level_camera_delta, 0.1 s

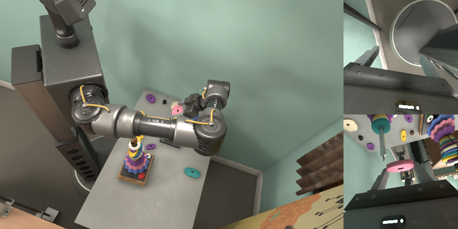R 115 880 581, -63 75 20, -32 -1 -95, 69. L -365 1389 775, 35 93 -11, -66 16 -74, 110. Base. Camera 1967, 8 84 53, 100 -9 0

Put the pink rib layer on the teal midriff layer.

R508508535501500500497 L500500500 B500500500
